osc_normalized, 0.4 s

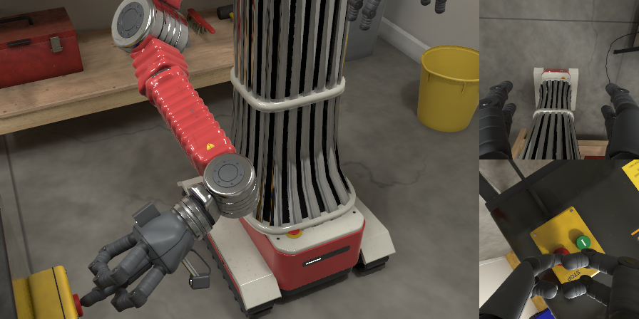R 596 -611 728, 20 -93 -31, 85 0 53, 0, tips 0 0 147, 18 11 108, -18 11 108, -18 -11 108. L 398 -27 932, 0 0 -100, 0 -100 0, 126, tips 18 74 147, 18 -74 147, -18 -74 147, -18 74 147. Camera 1072 -615 1310, -71 32 -63, 41 91 0

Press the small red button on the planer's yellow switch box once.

[0.001, -0.041, 0.001, 0.000, 0.000, 0.000, 1.00, 0.000, 0.000, 0.000, 0.000, 0.000, 0.000, 0.000, 0.000, 0.000, 0.000, 0.000, 0.000, 0.002, -0.001, 0.000, 0.000, 0.000, 0.000, -1.00, 0.000, 0.000, 0.000, 0.000, 0.000, 0.000, 0.000, 0.000, 0.000, 0.000, 0.000, 0.000]
